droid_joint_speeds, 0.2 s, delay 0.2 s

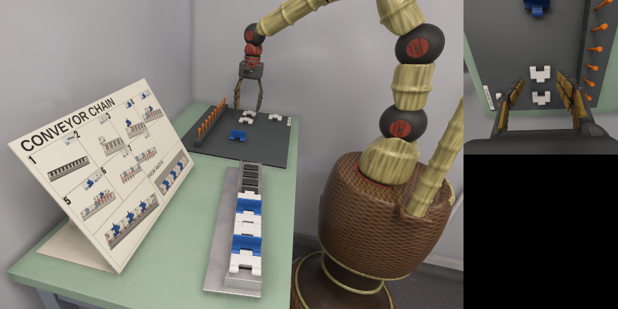R joints 17 9 26 89 1 56 67, 574 -158 86, 0 1 -100, 100 9 0, 76. Torso joints 107. Camera 310 915 485, 24 -83 -51, -95 -32 6

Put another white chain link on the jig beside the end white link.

[0.00, 0.00, 0.00, 0.00, 0.00, -0.01, 0.00, 0.43, 0.000]
